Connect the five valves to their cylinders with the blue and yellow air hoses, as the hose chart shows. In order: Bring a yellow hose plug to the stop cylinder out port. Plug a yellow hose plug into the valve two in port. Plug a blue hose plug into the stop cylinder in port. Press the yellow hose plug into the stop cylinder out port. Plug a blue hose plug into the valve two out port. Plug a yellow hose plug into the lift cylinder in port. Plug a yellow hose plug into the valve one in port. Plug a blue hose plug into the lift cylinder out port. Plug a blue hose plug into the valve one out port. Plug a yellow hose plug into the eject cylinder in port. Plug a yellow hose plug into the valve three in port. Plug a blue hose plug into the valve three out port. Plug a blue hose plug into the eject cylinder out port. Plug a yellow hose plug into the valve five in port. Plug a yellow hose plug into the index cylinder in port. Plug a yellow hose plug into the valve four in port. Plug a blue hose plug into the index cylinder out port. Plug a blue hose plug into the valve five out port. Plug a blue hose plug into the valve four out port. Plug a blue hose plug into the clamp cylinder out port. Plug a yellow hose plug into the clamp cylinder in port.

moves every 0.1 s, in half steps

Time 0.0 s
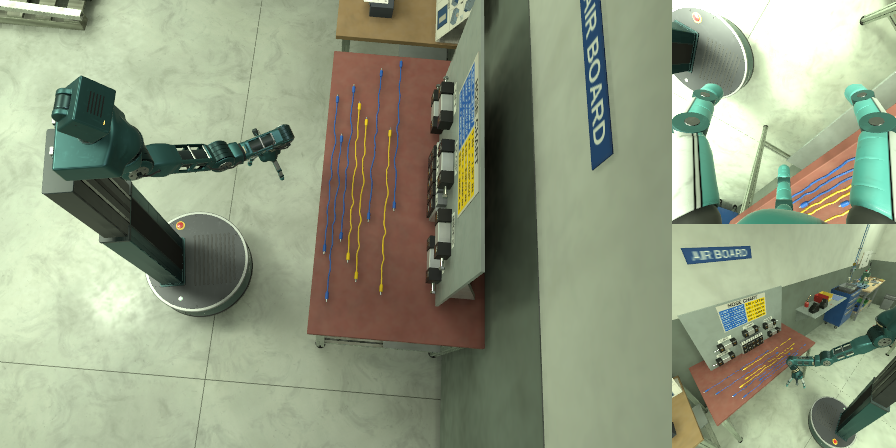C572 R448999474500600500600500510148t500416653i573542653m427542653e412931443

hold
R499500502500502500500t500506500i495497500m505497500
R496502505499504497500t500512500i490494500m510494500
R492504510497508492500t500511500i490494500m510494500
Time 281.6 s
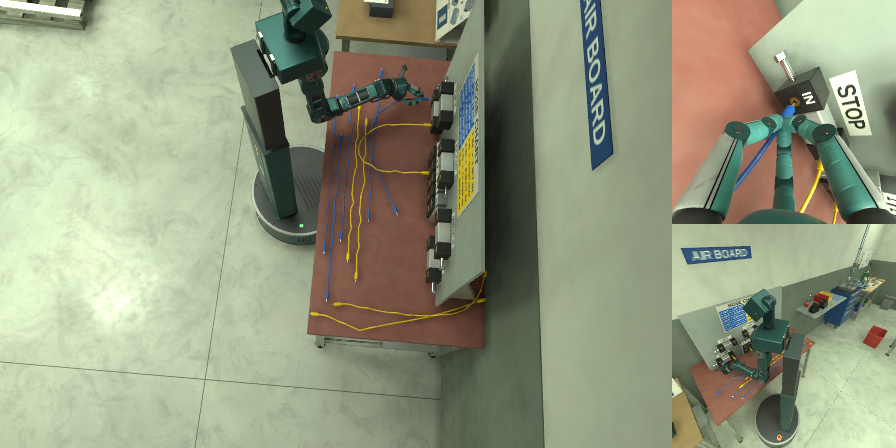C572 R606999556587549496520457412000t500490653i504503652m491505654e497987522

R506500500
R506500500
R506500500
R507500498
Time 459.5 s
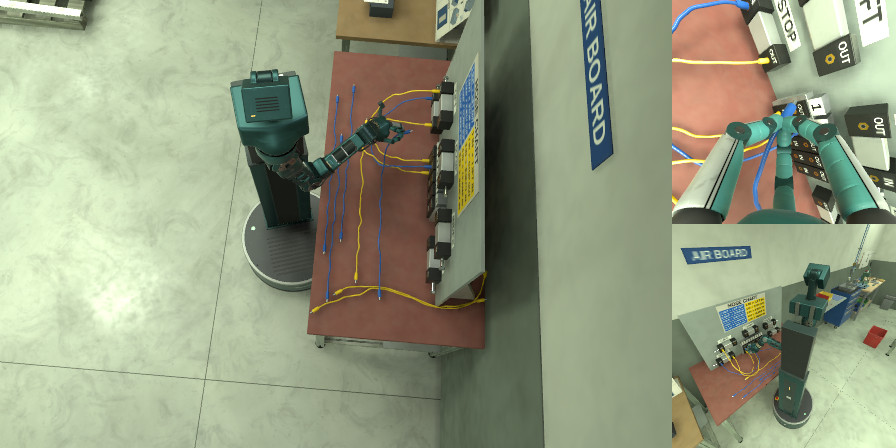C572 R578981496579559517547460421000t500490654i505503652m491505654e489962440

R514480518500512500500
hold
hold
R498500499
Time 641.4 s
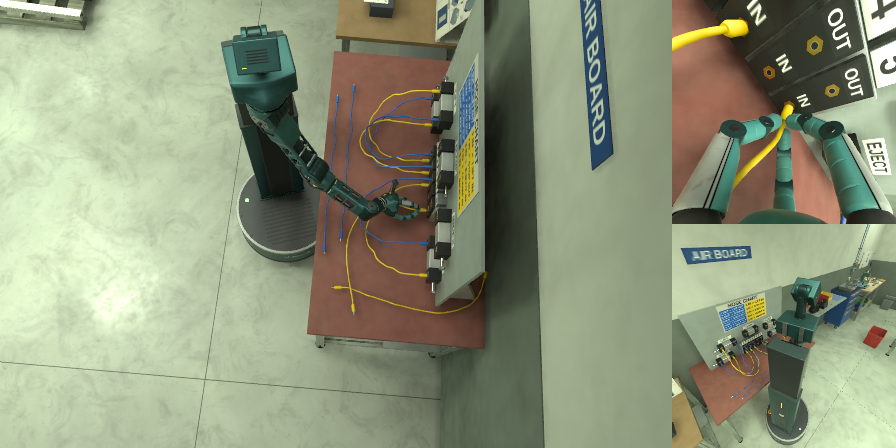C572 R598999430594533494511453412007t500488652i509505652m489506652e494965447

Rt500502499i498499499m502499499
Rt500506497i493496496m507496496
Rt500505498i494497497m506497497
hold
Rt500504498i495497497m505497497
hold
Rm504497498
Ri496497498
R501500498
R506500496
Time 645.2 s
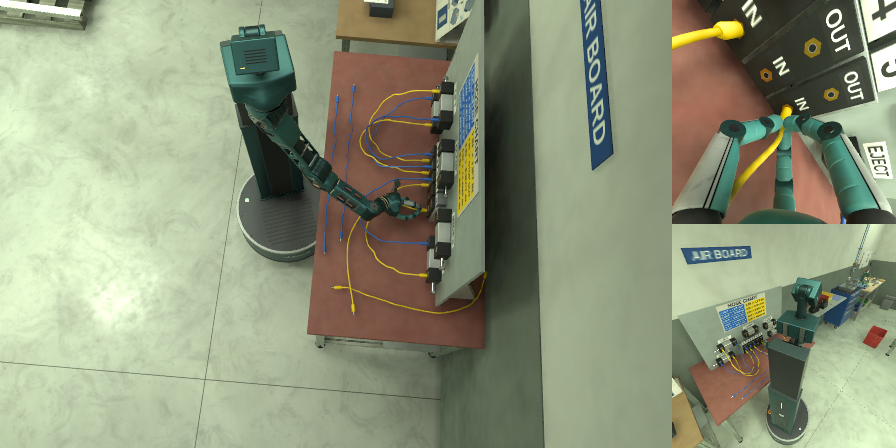C572 R600999430594533494511453412003t500489651i507504651m491505651e498963445

hold
hold
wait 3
R523494496
R525494497
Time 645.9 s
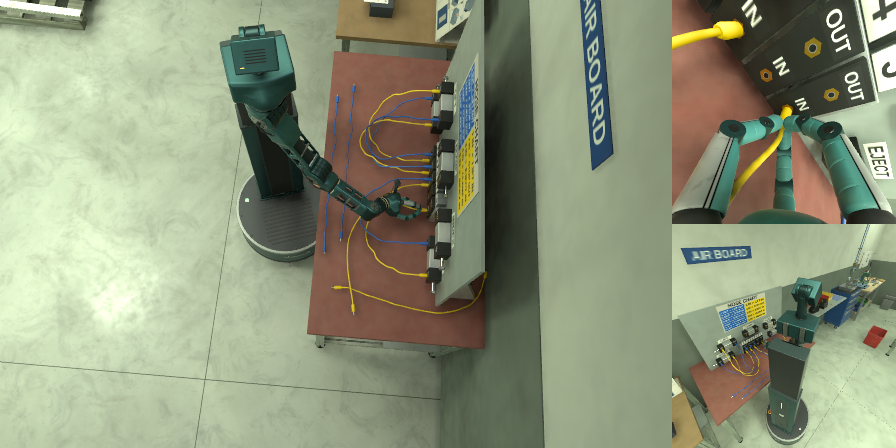C572 R601999430594533494511453412003t500489651i507504651m491505651e498963445

hold
hold
hold
hold
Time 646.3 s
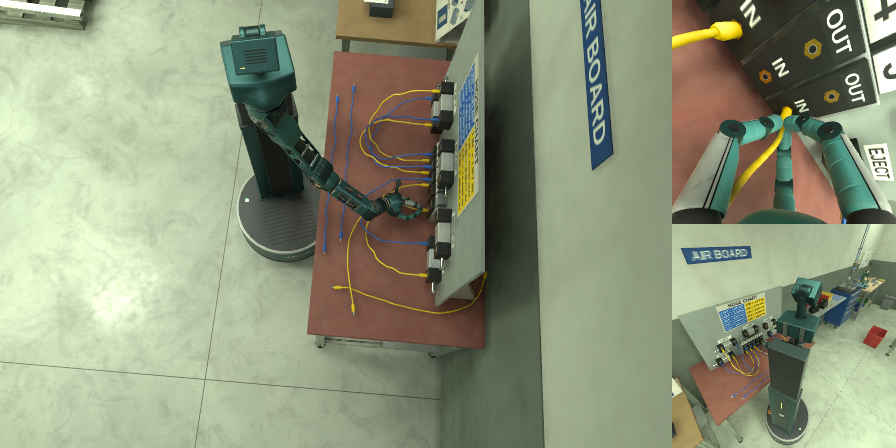C572 R601999430594533494511453412003t500489651i507504651m491505651e499962445

hold
R512492498t500503499i496498498
R505492498t500499500i501500500m501500500
R496492499t500496501i505503501m496502501
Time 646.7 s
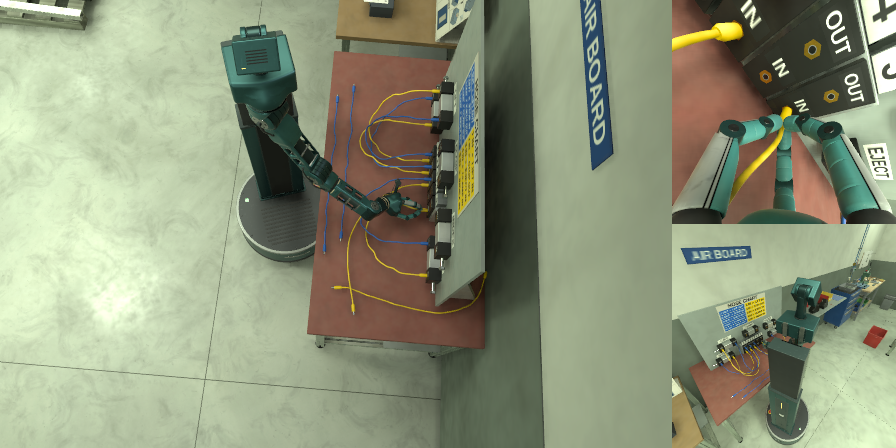C572 R601999430594533494511453412004t500488651i507504651m491505651e497963446

R489488500t500495501i507504501m495503501
R480474501500500504500t500496501i507504502m495503502
R473458502501502509500i504502501m497502501
R468448498501504513500t500499500
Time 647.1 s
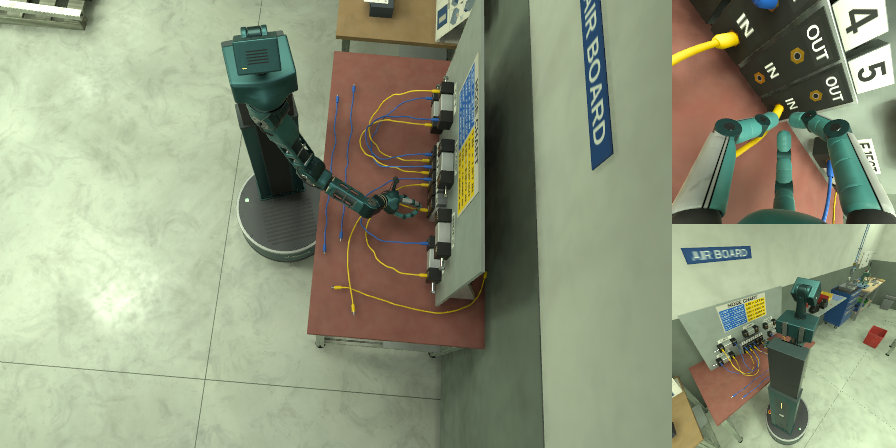C572 R597999430593537493512454412017t500483653i514508652m486508653e491967449

R464448492502506518500
R455450472502512518500t500501500
R445456453503518519500
R438466439504522517500
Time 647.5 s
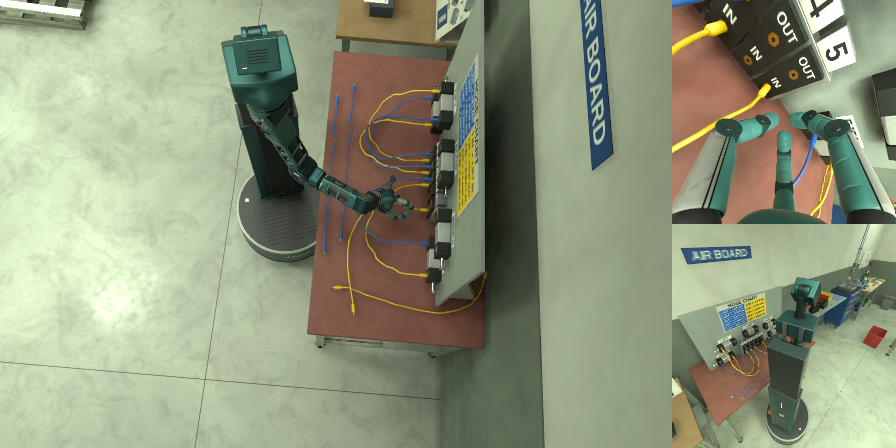C572 R586999423586550485510457410016t500484653i514508652m485508653e483971451

R437476430503524514500m501500500
R440490429502526512500
R443496431503528510500
R446502429503530508500
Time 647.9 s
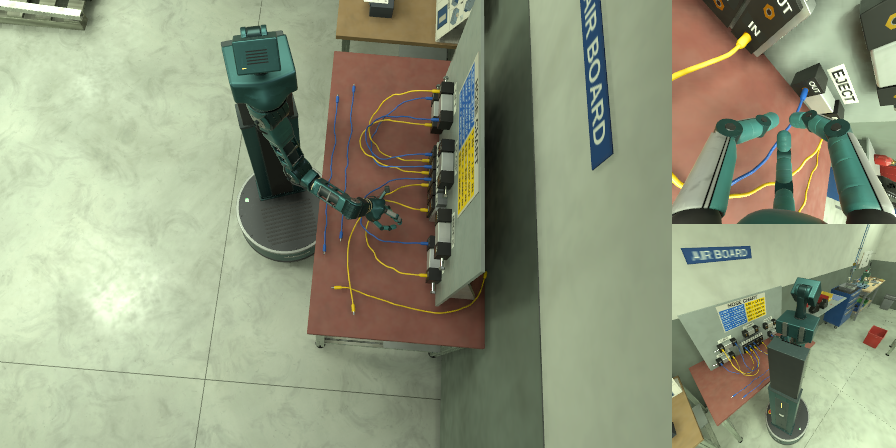C572 R575999409578556473498459409016t500484653i514508652m486508653e478972451

R447504428502534505500
R448506426500536504500
R448506424500538504500
R450508425501540503500
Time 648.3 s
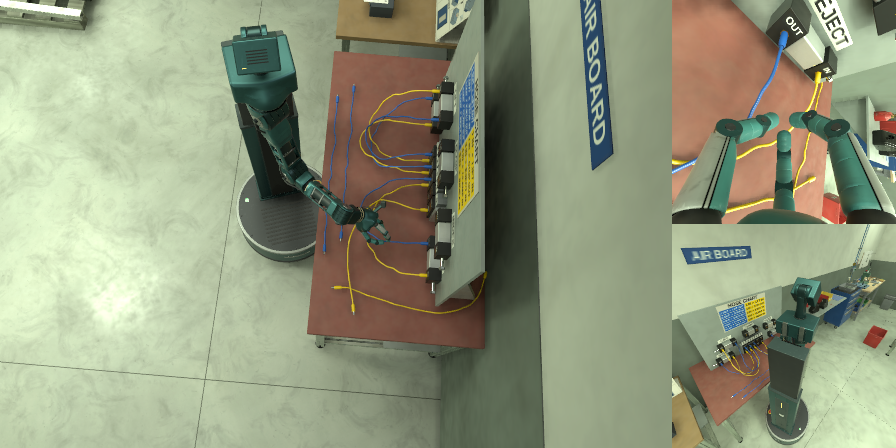C572 R562999391565560453473460412016t500484653i514508652m486508653e474973450

R452510425503540503500
R456512427503538503500
R458510427501536503500
R461510435501534503500
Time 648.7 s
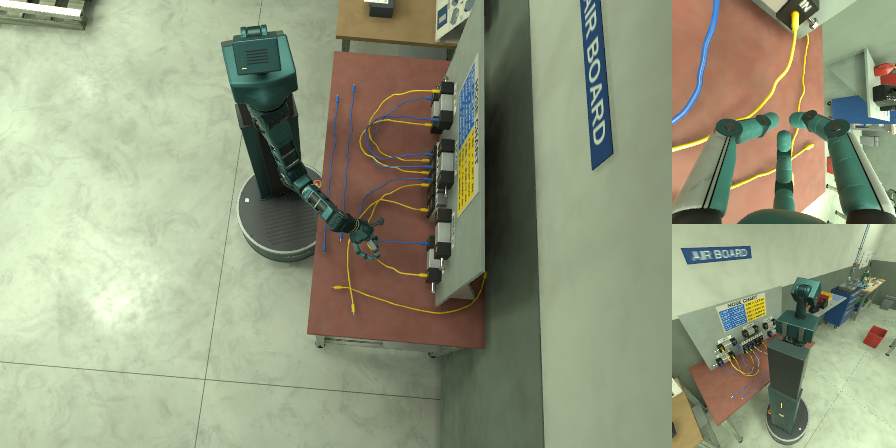C572 R552999375549562438451461422016t500484653i514508652m486508653e474973448

R464510439501530503500
R466512444504528501500
R467514446504526501500
R467514446501526503500
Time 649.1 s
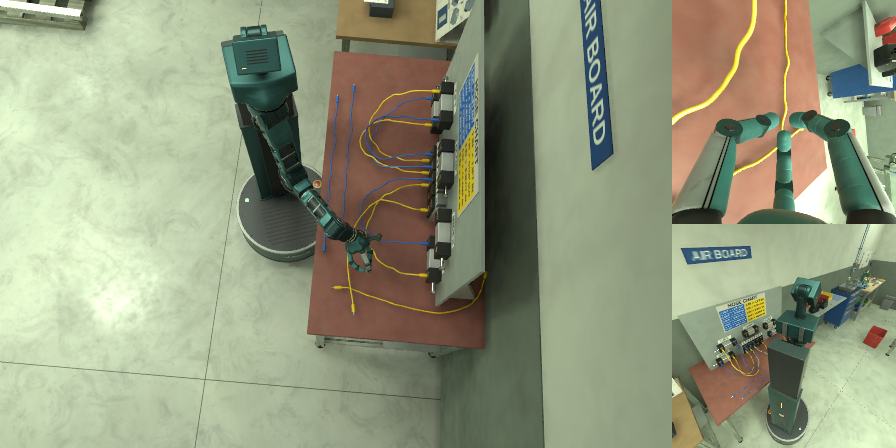C572 R545999363535564431437462432016t500484653i514508652m486508653e474971444

R468516449501524503500
R472516450502524501500
R471518452502524501500
R477518454500522500500
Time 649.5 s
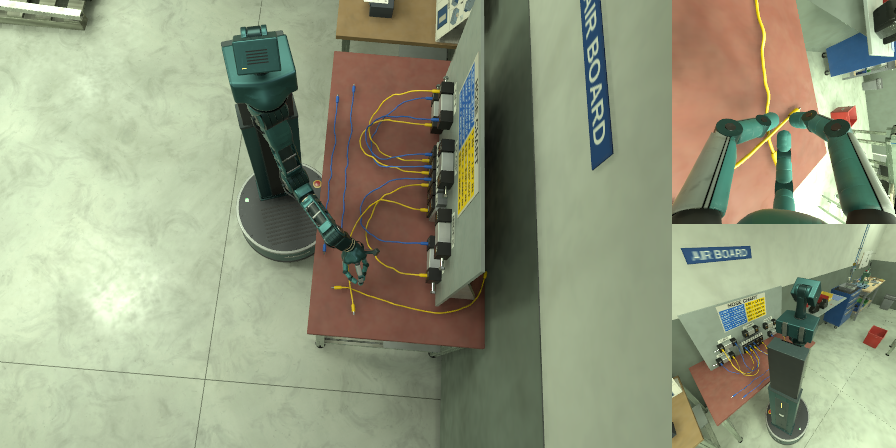C572 R538999352522565427427462444016t500484653i514508652m486508653e476970440

R477522459500522500500
R479520462500522500500
R480520464500520500500
R485518466500518500500
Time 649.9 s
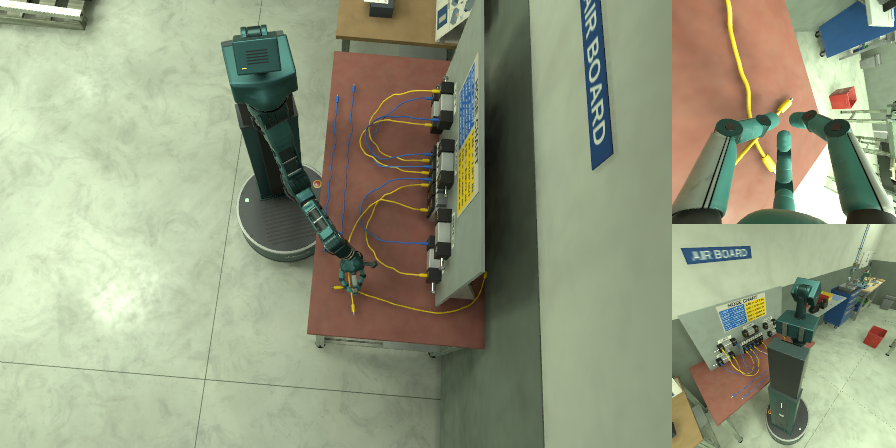C572 R534999344511565425419462456016t500484653i514508652m486508653e478968436

R489518472500516500500
R493512480500510500500
R495508490500506500500
hold
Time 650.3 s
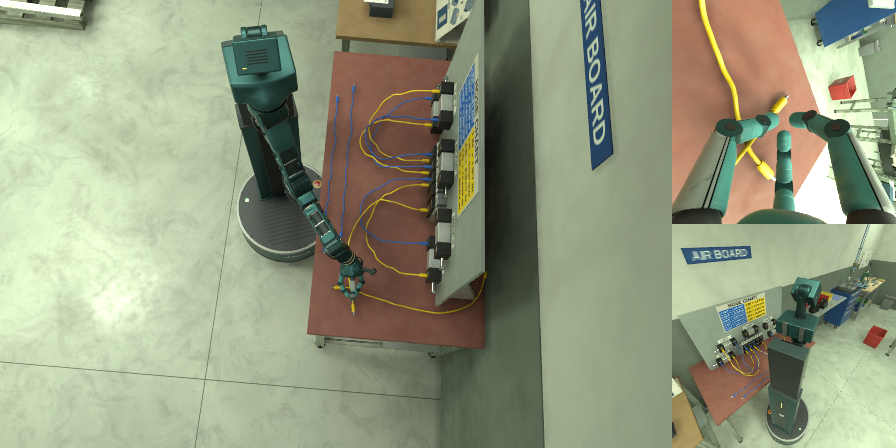C572 R532999340505565424416462462016t500484653i514508652m486508653e480966432

hold
R500500500
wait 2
R501504498
R501508496
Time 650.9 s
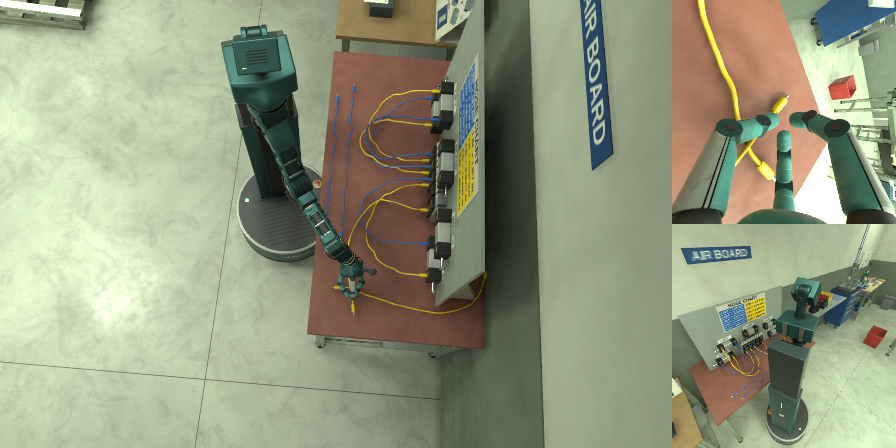C572 R532999340505565424416462462016t500484653i514508652m486508653e480966432

R502514490503498499500
R501518486503496499500
R501522486
R501522486
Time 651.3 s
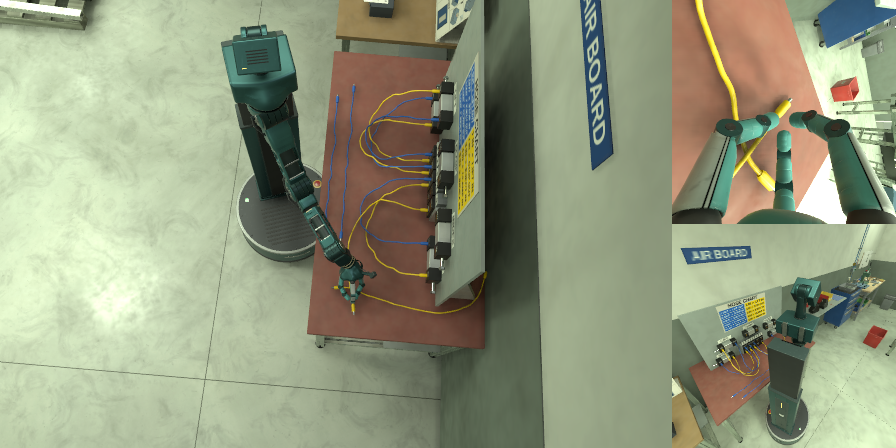C572 R533999338507566425416463460016t500484653i514508652m486508653e481963428

R501520487500498500500
R500516489
R500514494
R500512496
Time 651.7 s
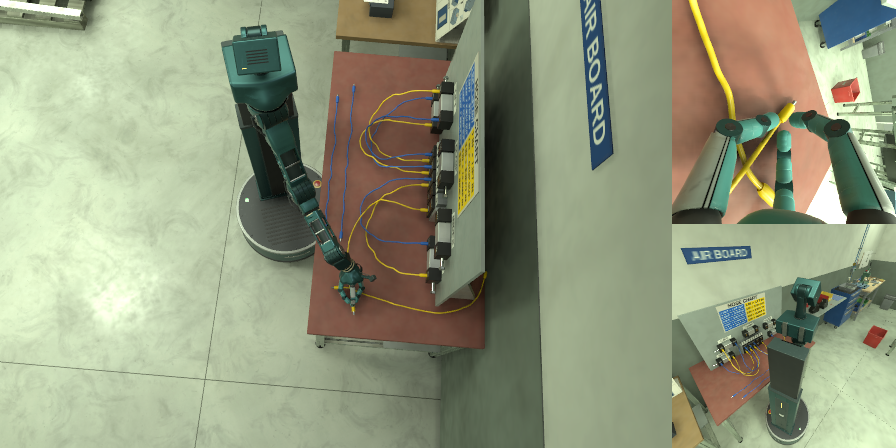C572 R533999335507566425417463459016t500484653i514508652m486508653e483961424

R499508497
R501504498
hold
hold
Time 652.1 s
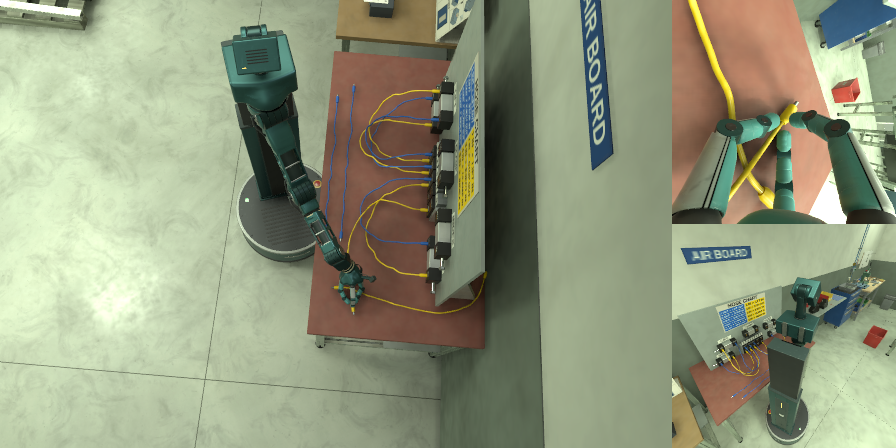C572 R533999335508566425417463459015t500485652i514508652m486508653e483960423

hold
Rt500498501
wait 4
R500504500t500504501i496498500m504497500
Rt500504500
R500506500t500505500i496497500m505497500
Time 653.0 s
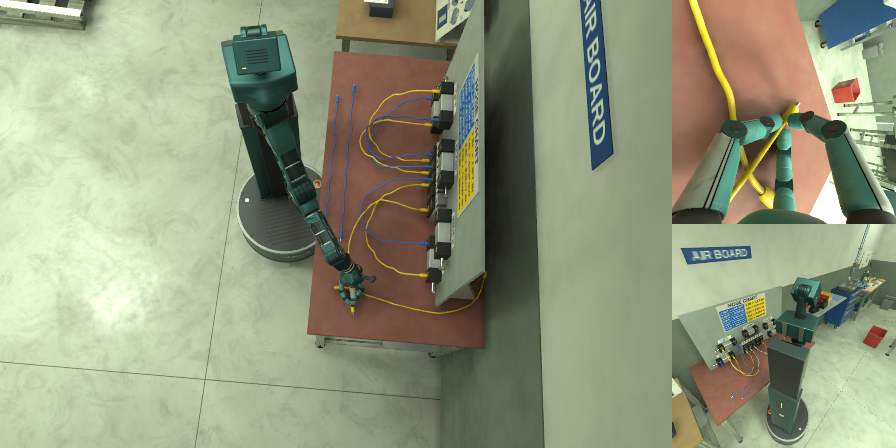C572 R533999335508566425417463459008t500489652i511507653m489506653e483960423

Rt500505500i495497500m505497500
Rm505497500
Rt500501500i495497500m502499499
Ri495497500
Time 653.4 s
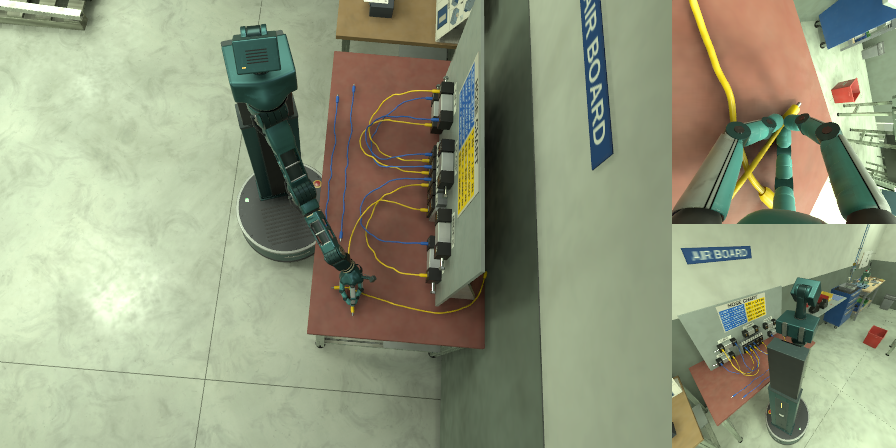C572 R533999335508565425417463459004t500490654i507504653m490506654e483960423

Rt500506498i496498498m507496497
Rt500509496i493496495m511493494
hold
Rt500509496
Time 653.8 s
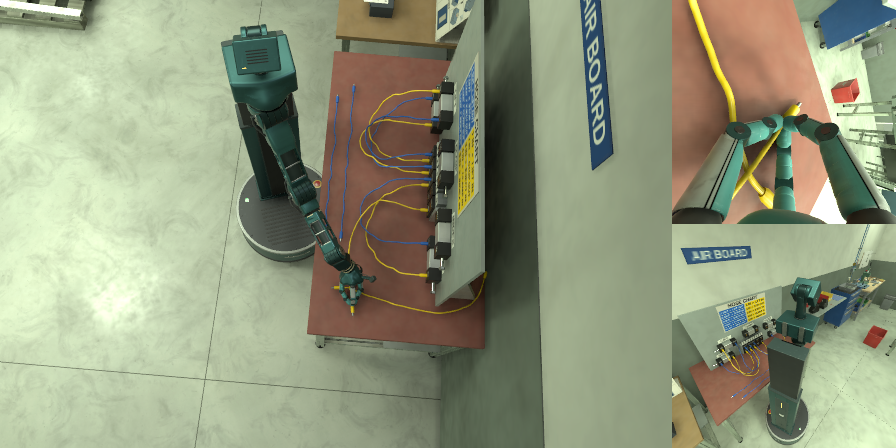C572 R533999334508565425417463459002t500490654i506503652m490506654e483960423

hold
hold
hold
R497502501
R497498501
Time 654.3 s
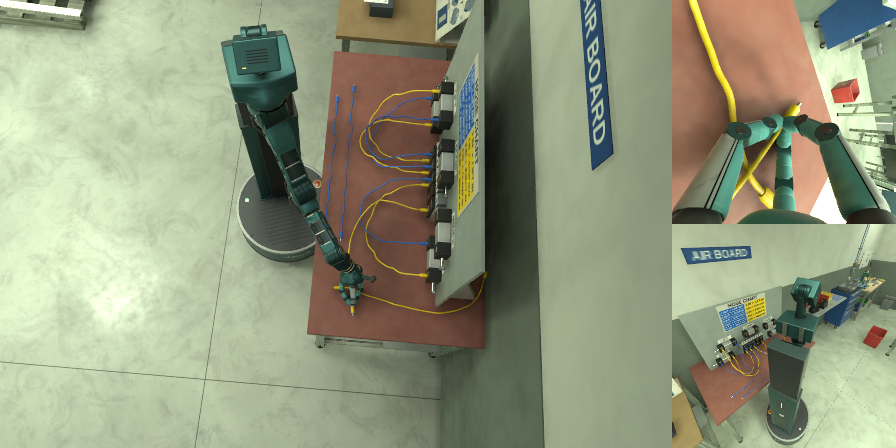C572 R533999335508565425417463459001t500491654i505503651m490506654e483960423

R498492499
R500488500
R500490500
hold
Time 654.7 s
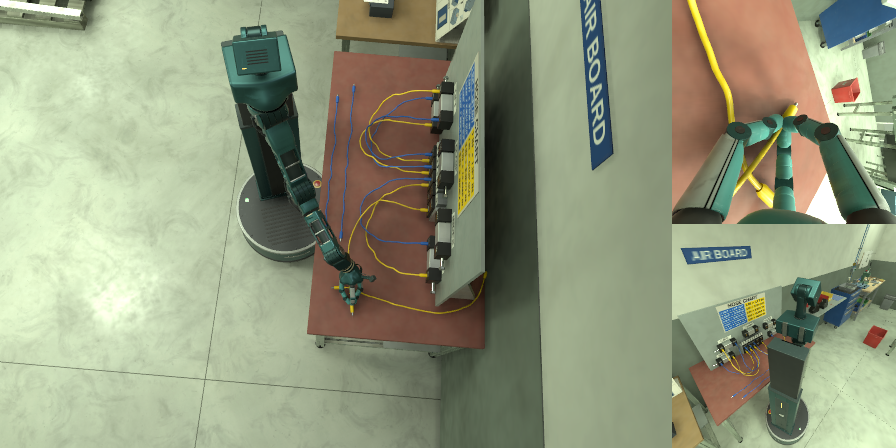C572 R533999335507566425417463459001t500491654i505503651m490506654e483961424

hold
hold
R502492501500498500500
R506480502500496500500
R506462507498492499500
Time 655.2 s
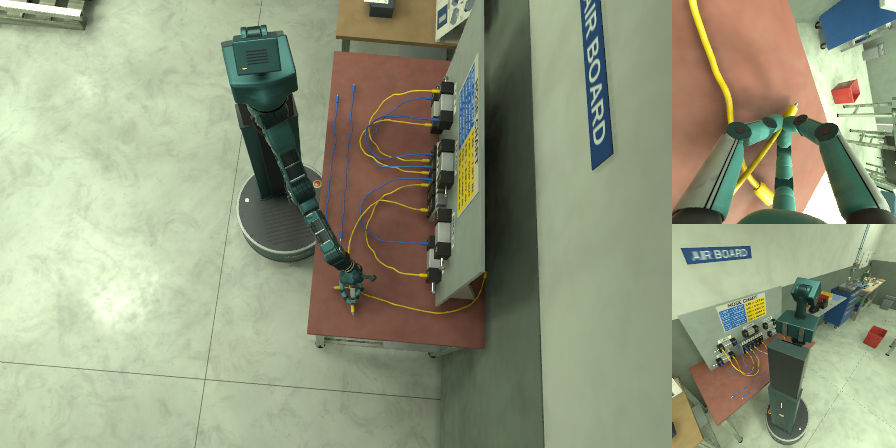C572 R533999335508566425417463458001t500491654i505503651m490506654e482961425

R509446510496488499500
R510436513494484498500
R514434514494480500500
R519436516494478500500
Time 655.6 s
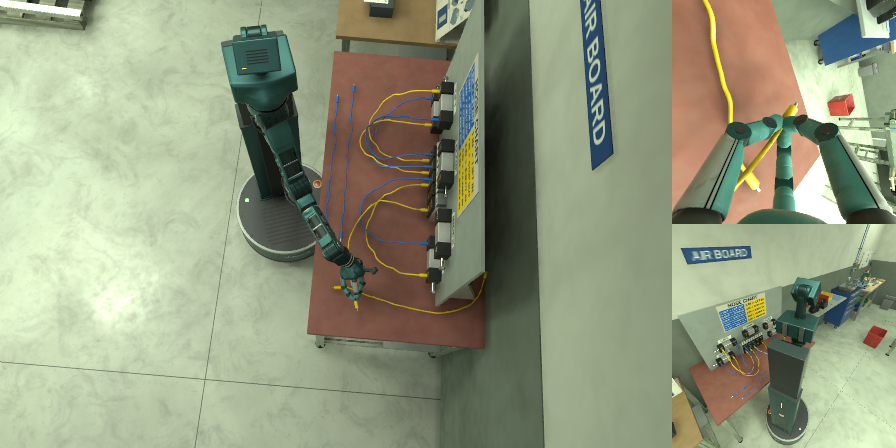C572 R536999338518563424422462450001t500491654i505503651m490506654e479965430

R525442518496476500500
R528448522496474499500
R529454524496472499500
R533456526496470499500
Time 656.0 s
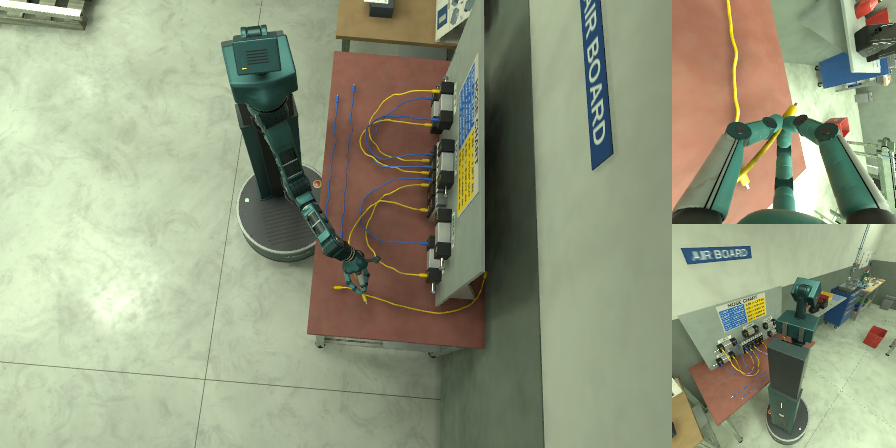C572 R542999342532560427433460438001t500491654i505503651m490506654e479965431

R537454527498468499500
R538456528498468499500
R540460531498468499500
R541462531501466498500
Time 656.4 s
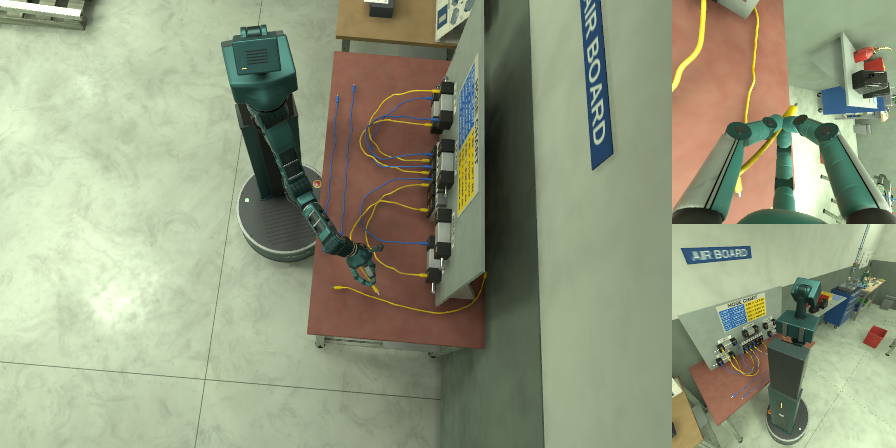C572 R550993349548559435449459424001t500491654i505503651m490506654e480964429

R541464531501464498500
R541466531501466498500
R541470531500466500500
R540472531498468499500
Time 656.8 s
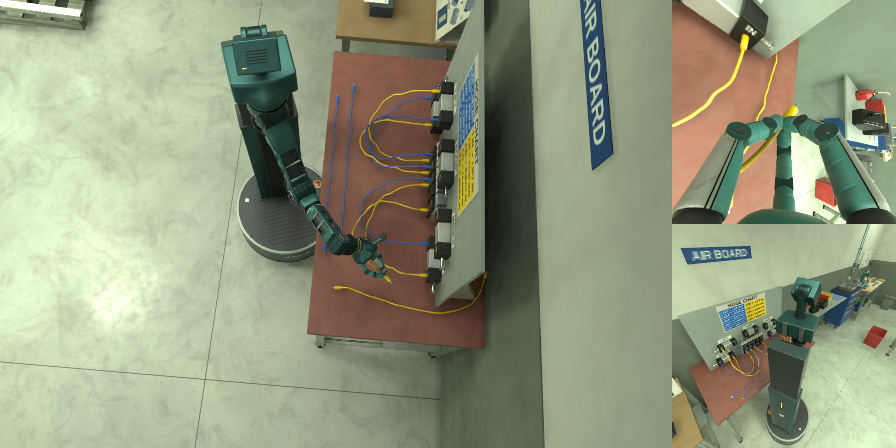C572 R558987355562558448466460415001t500491654i505503651m490506654e484961425

R540472529499468497500
R542472529500466496500
R544472530500464496500
R547472533500464496500
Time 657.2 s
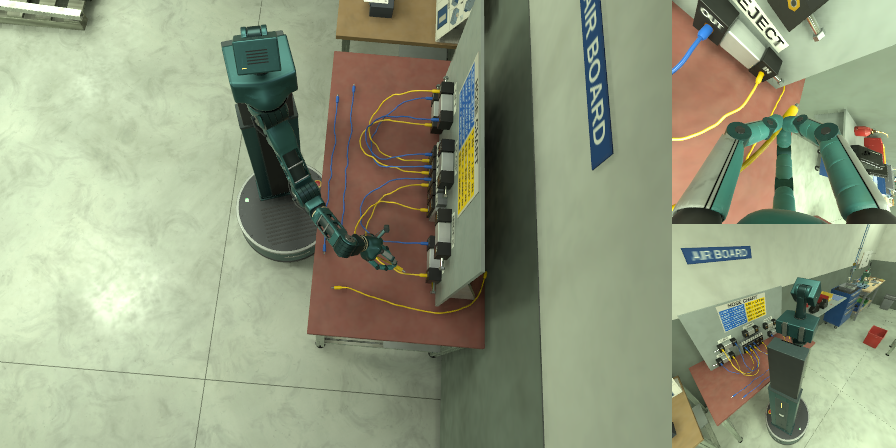C572 R569980363575556466490459409001t500491654i505503651m490506654e488956421

R547472533498462495500
R545474533498464495500
R544476530498466495500
R541482527500470496500
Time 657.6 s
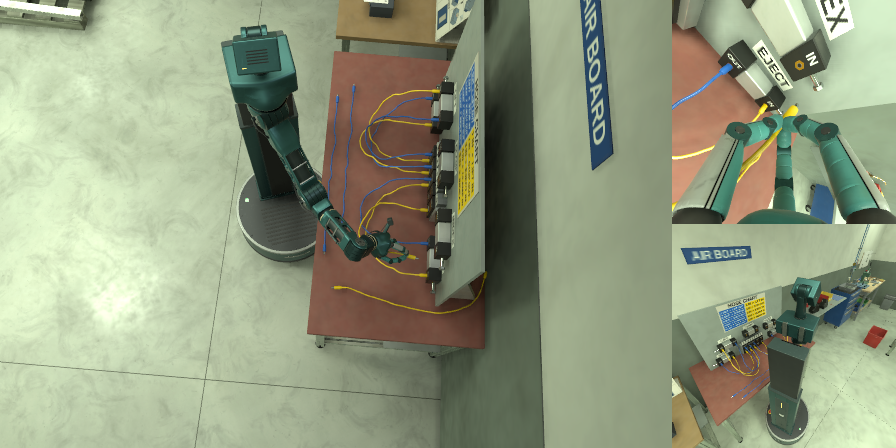C572 R579974371584553486512458410001t500491654i505503651m490506654e494949416

R538486524500476496500
R532490517501484498500
R529496509501490498500
R521506502
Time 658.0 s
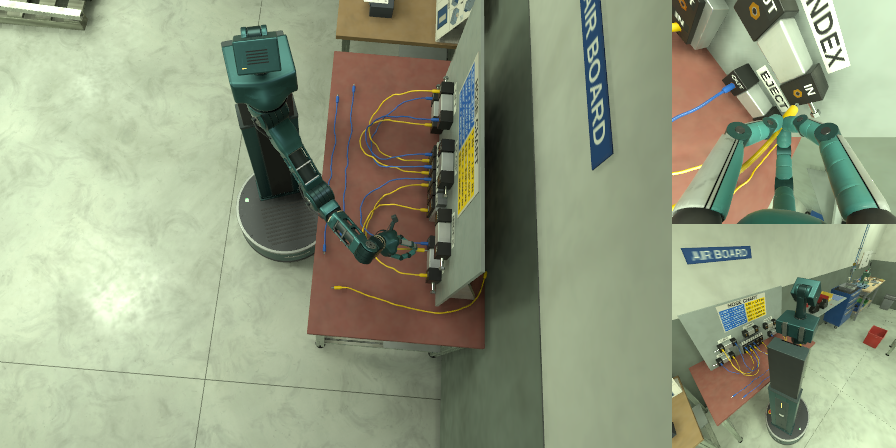C572 R586972375586551498523458412001t500491654i505503651m490506654e500942413

R514514501
R509512499
R504508500
hold
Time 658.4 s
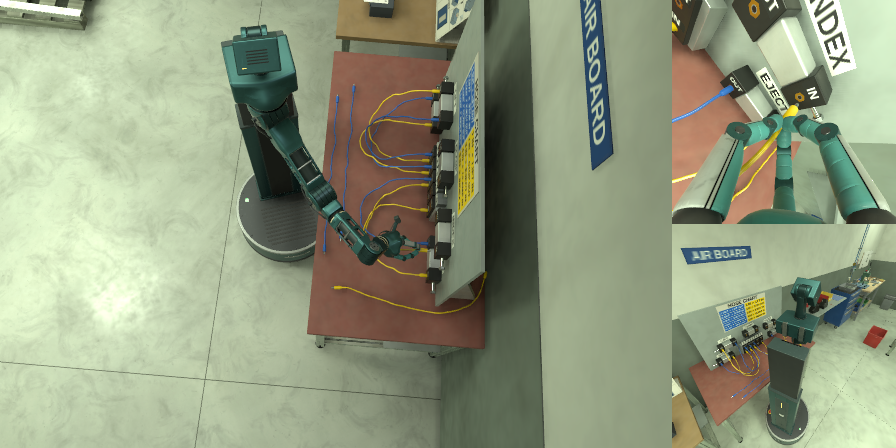C572 R588975375586551498523458412001t500491654i505503651m490506654e501940412

R500502500
hold
hold
R506498500499500502500
R513498501499500504500
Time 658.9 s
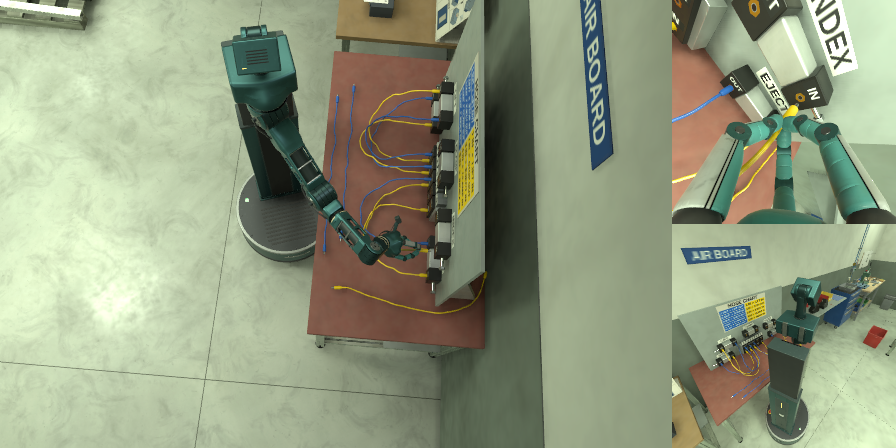C572 R589975375586551498523458413001t500491654i505503651m490506654e502940412

R516496502500498504500
R514496501500498504500
R513498501
R509500499
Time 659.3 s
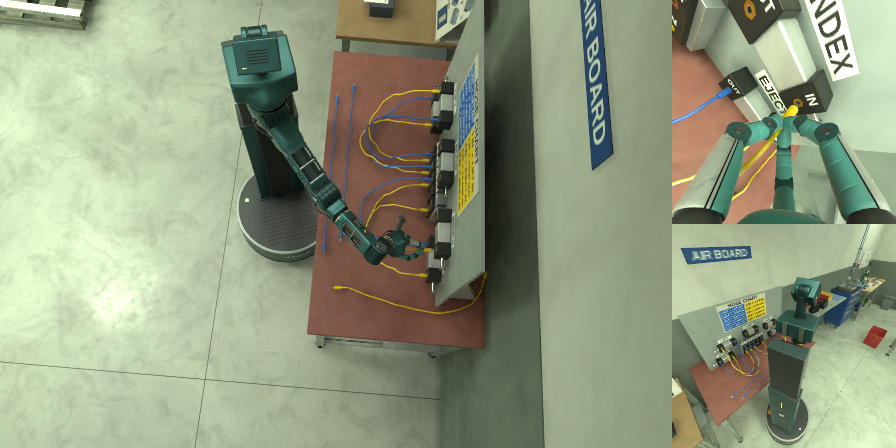C572 R592974375585553499525458413001t500491654i505503651m490506654e505936411

R506500500
R504500500
R505500498
R507500498
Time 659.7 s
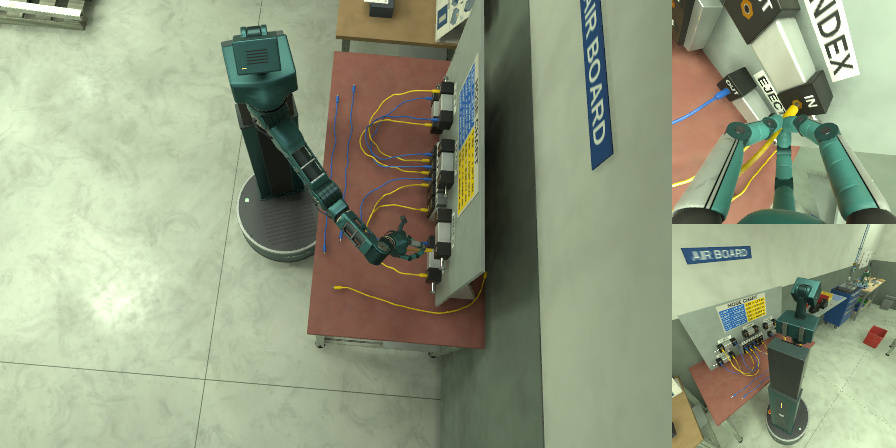C572 R593975375584553499525458413001t500491654i505503651m490506654e506934411

R507500498
R507500498
R509498499
hold
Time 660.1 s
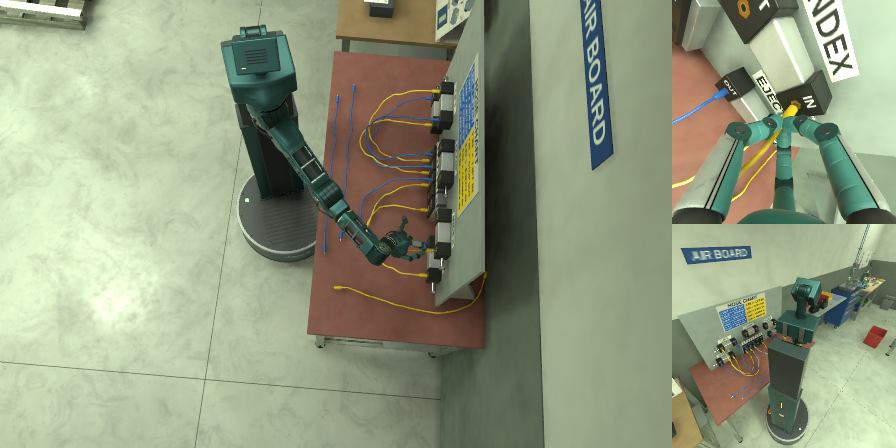C572 R594975375584554499525458413001t500491654i505503651m490506654e507932410

R508500501
hold
R506500500500500500500
hold
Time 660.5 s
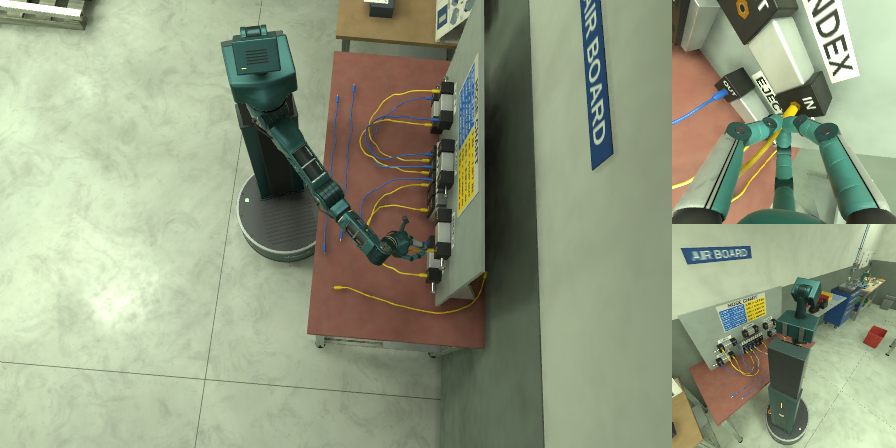C572 R594975375584554499525458413001t500491654i505503651m490506654e507931410

hold
R502500501
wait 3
Rt500507496i496497497m510494495
Rt500502497i500500499m505497496
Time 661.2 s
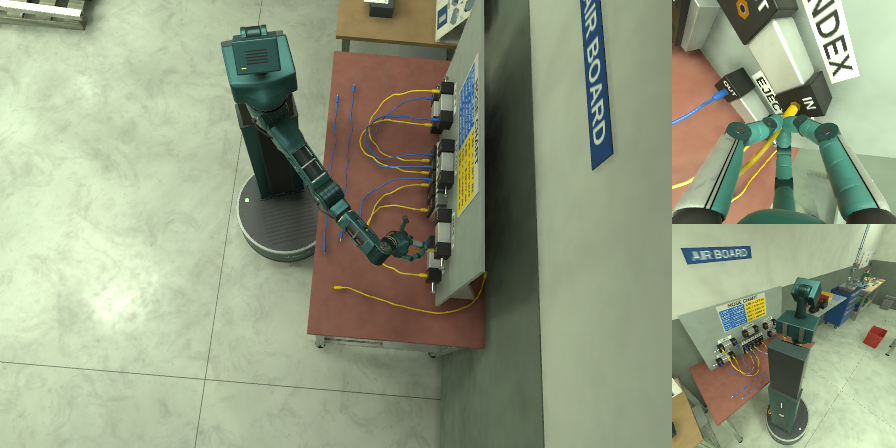C572 R594975375584554499525458413001t500491654i505503651m490506654e507931410

R504500501t500495498i507504500m498501498
Rt500493499i510506501m495503499
Rt500493500m495503500
hold
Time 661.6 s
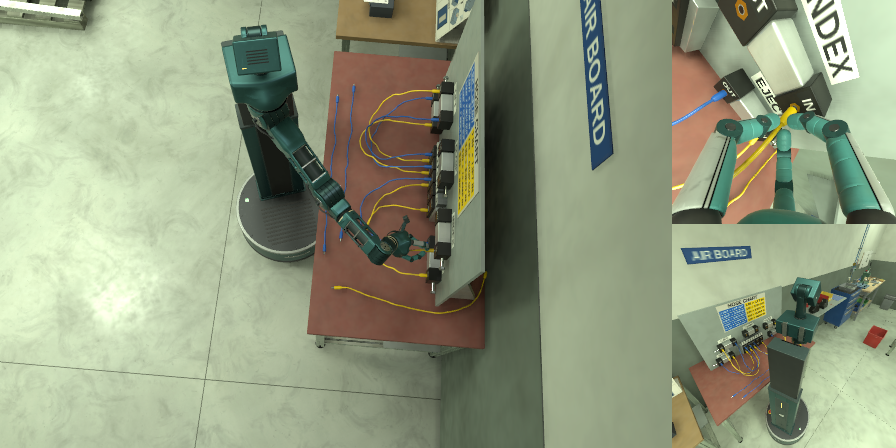C572 R595975375584554499525458413014t500484652i513507652m487508652e507931410

Ri502501501m498501500
hold
hold
R497500501
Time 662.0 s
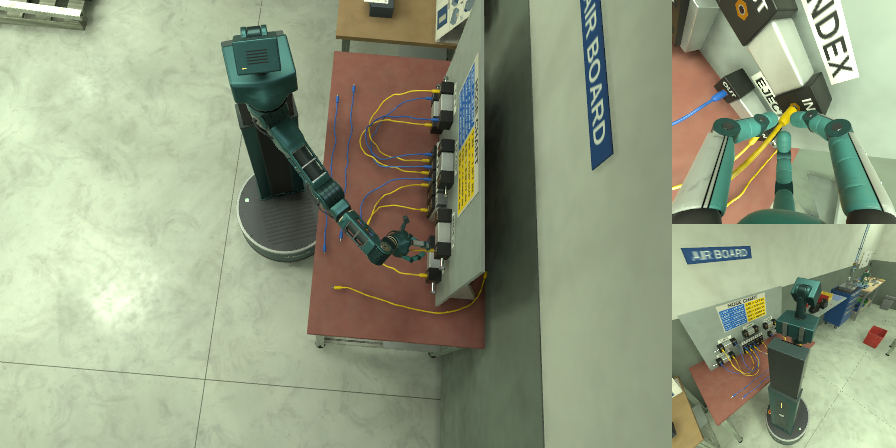C572 R595975375584554499525458413019t500482652i515509653m485509652e507931410

R496500500499500497500
R496502500500502489500
R496502499499504480500
R496504499500506478500
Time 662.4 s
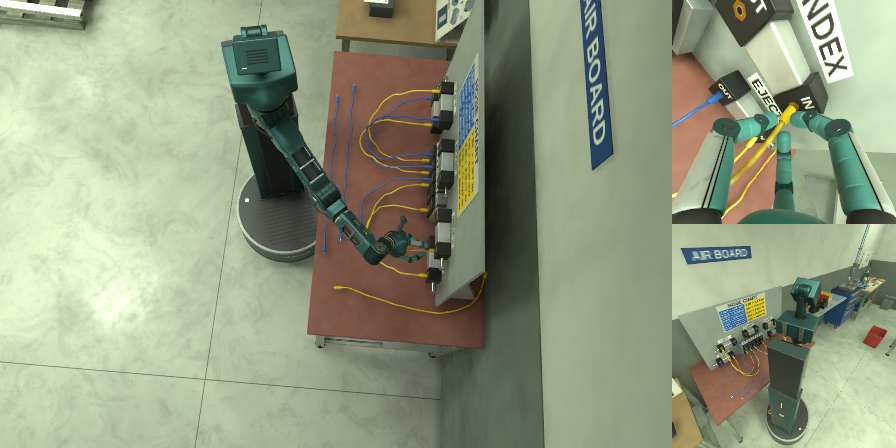C572 R594975375589546497520456412019t500482652i515509653m485509652e505936411

R498504499498506478500
R500504500498504478500
R500502500498504482500
R500500500500502489500
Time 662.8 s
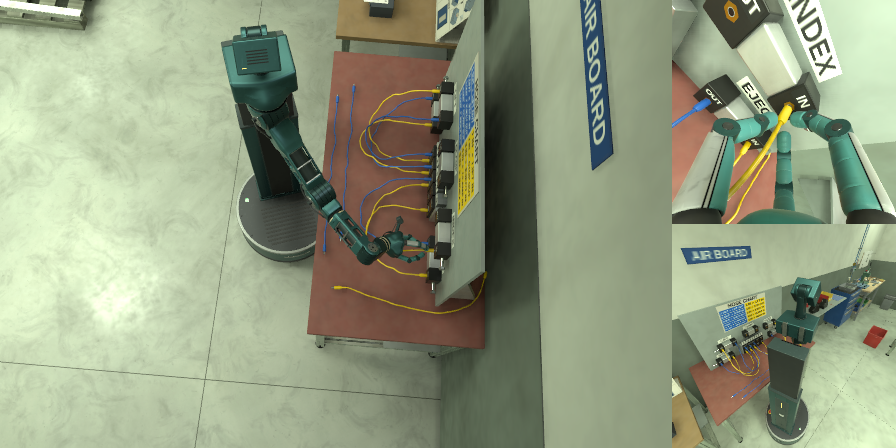C572 R594975375594533493510453412019t500482652i515509653m485509652e501943414

hold
hold
Rt500504500i496498500m504498500
Rt500505500i495497500
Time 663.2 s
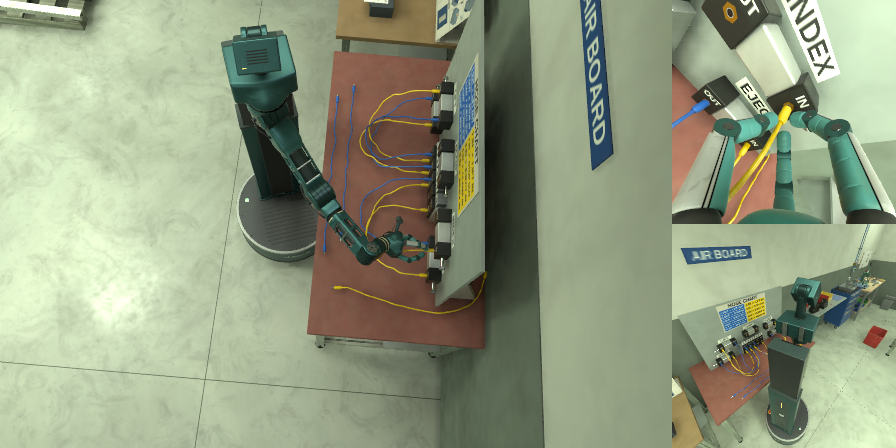C572 R594975375594532494510453412015t500484652i514508653m486508653e500943414

Rt500505500m504498500
Rt500502499i497498498m503498498
Rt500509495i488493493m512493493
Rt500501499i498499499m501499499
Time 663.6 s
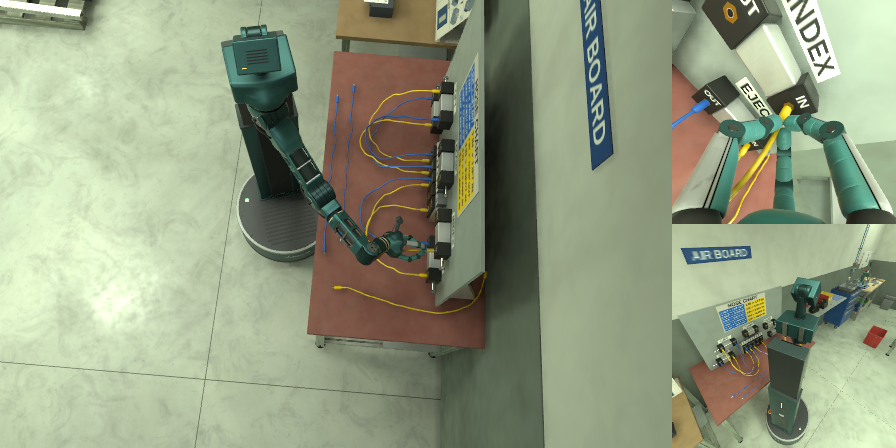C572 R594975375594532494510453412002t500489651i506503650m491505650e500943414

Rt500507497i492495496m508495496
Rt500514493i485491490m518490489
Rt500520489i478487483m524486482
Rt500517490i482489485m521488484
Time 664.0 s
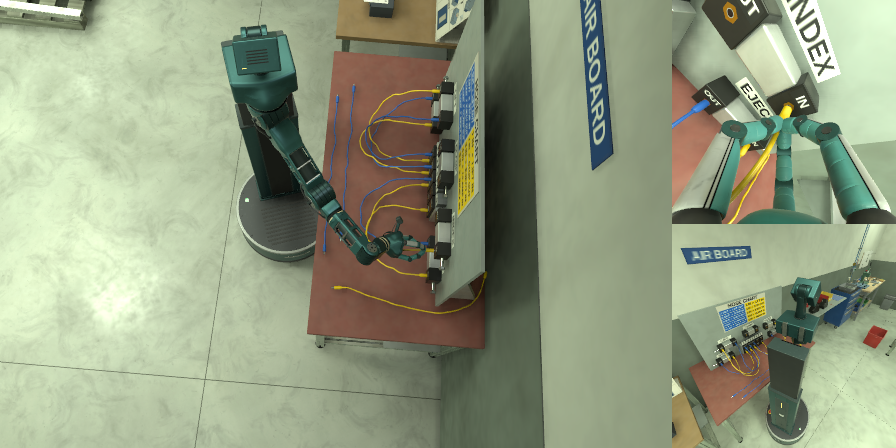C572 R594975375594532494510453412000t500490651i504502649m492505651e500943414

Rt500514492i485491489m518489487
Rt500512493i487493491m516491489
Rt500511494i489494492m515492491
Rt500510495i490494493m513492492
Ri491495494m513493492
Rt500509496m512493493
Rt500508496i492496495m511494494
Rt500507496i493496496m510494494
R504502500t500507497i494497497m509495495
R509502499t500506497i495497497m508496496
R513502499t500505498i496498498m507496497
R515500500i497498498m506496497
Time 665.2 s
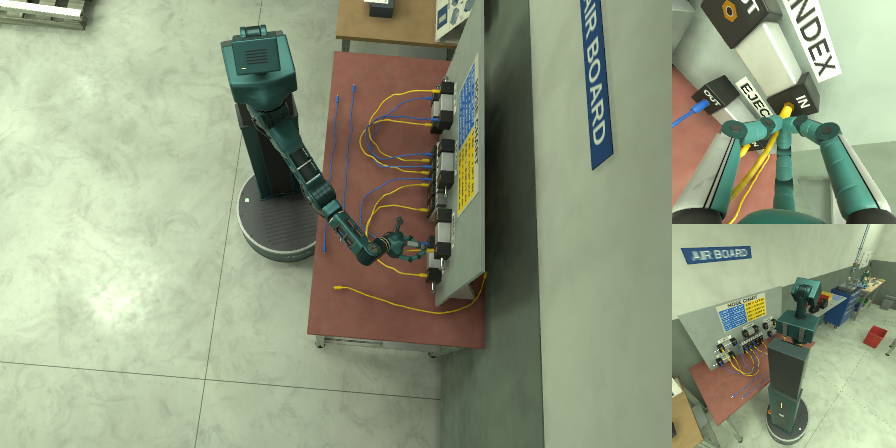C572 R595975374594533494510453412000t500490651i504503650m492505651e501942414

R518498498t500504498m506497497
R518498498i498499499m505497498
Rt500503499
Rt500504499
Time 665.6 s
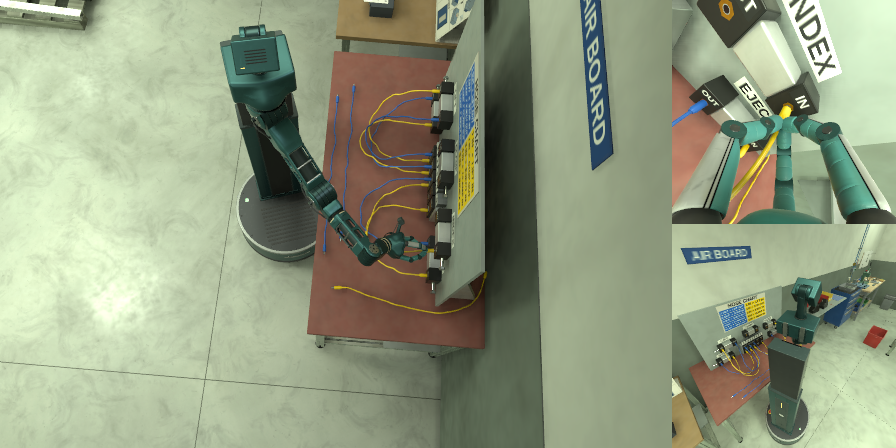C572 R596975374594533494510454412000t500490651i505503650m491505651e502940413

Rt500505498i496498498m506497497
Rt500504498i497498498
Ri498499499m505497498
Rt500503499m504498498
Rt500504499i497498499m505497498
R514498501
Rt500505498i496498498m506497497
R519500501t500504498i497498498m505497497
R521500502t500503499i499499499m504498498
